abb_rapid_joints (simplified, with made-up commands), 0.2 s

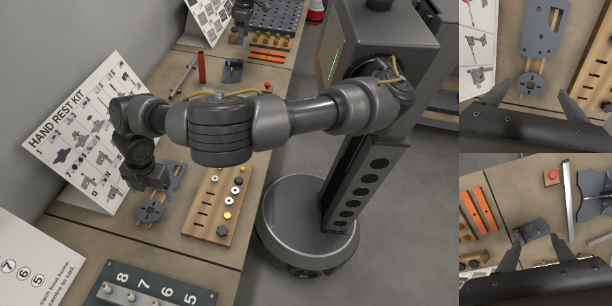R joints 124 48 -111 137 -77 18 -172, 389 -300 190, 0 0 -100, 19 98 1, 60. L joints 106 34 -127 80 -65 18 35, 596 356 78, 0 0 -100, -98 19 0, 95. Torso joints 703. Base. Camera 351 769 771, 5 -64 -77, -100 -9 1
T_ROB_R: MoveAbsJ [123.5,48.3,-111.0,136.8,-77.0,18.2,-172.3], v10, fine, tool0;
T_ROB_R: g_MoveTo 60.2;
T_ROB_L: MoveAbsJ [106.4,33.9,-126.5,80.3,-65.4,18.0,34.9], v10, fine, tool0;
T_ROB_L: g_MoveTo 95.1;
Set_torso [703.0];
Set_base [0.0,0.0,0.0];

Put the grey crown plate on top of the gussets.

T_ROB_R: MoveAbsJ [123.4,48.2,-111.0,136.8,-77.0,18.0,-172.3], v10, fine, tool0;
T_ROB_L: MoveAbsJ [102.4,34.2,-125.1,74.5,-65.4,17.0,29.9], v150, fine, tool0;
Set_torso [703.9];
